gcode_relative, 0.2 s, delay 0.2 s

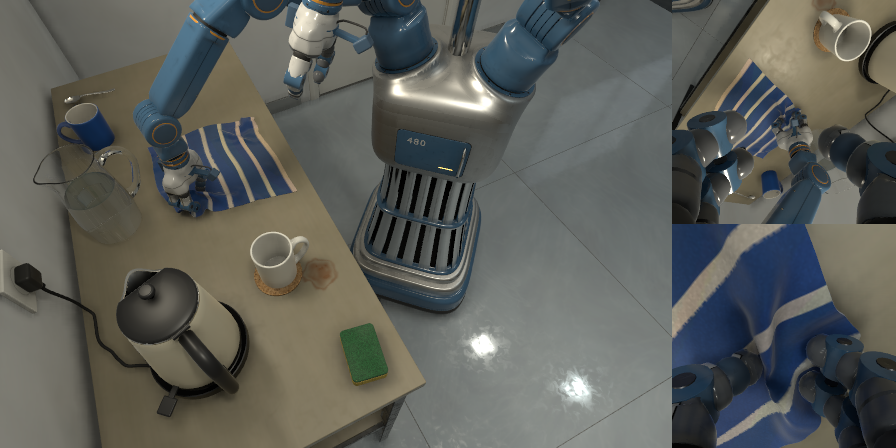R 503 -489 822, 0 -1 -100, 100 2 0, 26, tips 0 -26 115, 15 24 117, -15 22 117. L 422 -208 1146, 20 -24 -95, 98 3 20, 46, tips 0 35 116, 16 -34 117, -15 -33 118. Camera 951 52 1584, -51 -22 -83, -33 94 -4

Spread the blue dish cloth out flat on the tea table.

T1 G91 G1 X0.1 Y0.0 Z0.4 A0.0 B0.0 C0.0 S15.1
T1 M100 (thumb) 0.0 1.5 0.4
T1 M100 (index) 0.0 -2.1 0.0
T1 M100 (middle) 0.0 -2.7 0.0
T2 G91 G1 X0.0 Y0.0 Z0.0 A0.0 B0.0 C0.0 S45.3
